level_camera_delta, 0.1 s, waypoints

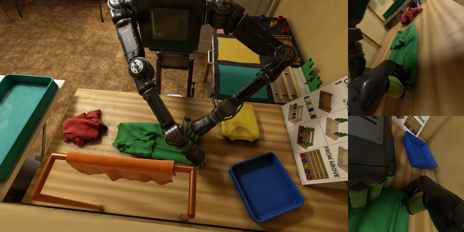R 95 797 249, -5 100 -4, 92 3 -40, 11, tips 15 37 122, 21 63 124, 4 64 124, -12 62 121, -27 64 109. L 112 796 383, -6 100 -3, 94 6 33, 17, tips 15 -33 123, 21 -65 125, 4 -66 124, -13 -63 121, -28 -64 110. Base. Camera 812, 0 86 52, 100 0 0

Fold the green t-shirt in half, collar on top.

R499504500500500501493t501504499i500497499m500498500r500499500l500499500 L502504502501500498484t501489497i500507498m500504499r500502500l500501500 B499500500
